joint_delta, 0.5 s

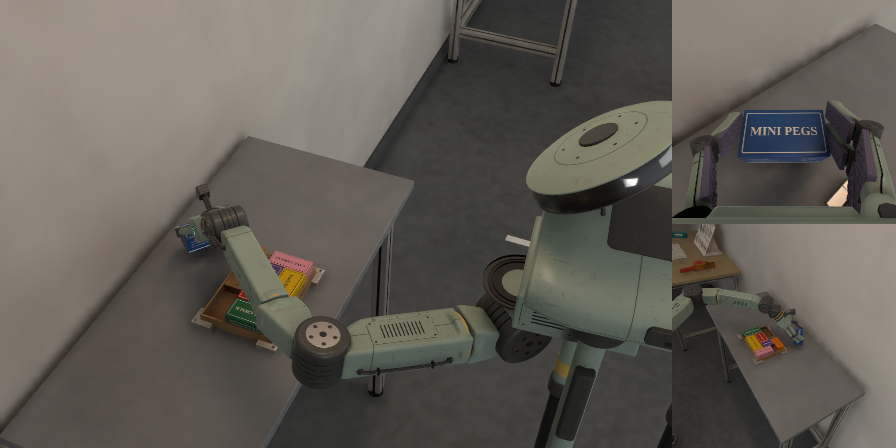R joints -40 96 90 87 87 39 -4, 931 -169 78, 56 -55 -63, -70 -72 0, 87. Torso joints 611. Camera 203 1093 1404, 23 -70 -68, -95 -31 0

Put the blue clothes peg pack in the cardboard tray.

R468541498547526502412494
